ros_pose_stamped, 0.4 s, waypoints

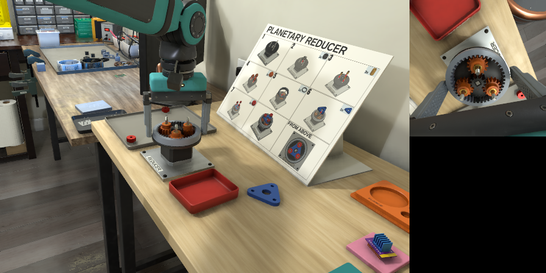R 491 260 81, 0 0 -100, -98 19 0, 110. Camera 255 -378 394, 39 81 -43, 91 -41 5
pose: {position: {x: 0.4908, y: 0.2602, z: 0.0806}, orientation: {x: 0.637, y: -0.771, z: 0.000, w: 0.002}}
gripper: {position: 0.1100}

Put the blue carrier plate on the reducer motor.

pose: {position: {x: 0.4905, y: 0.2601, z: 0.1030}, orientation: {x: 0.637, y: -0.771, z: 0.000, w: 0.002}}
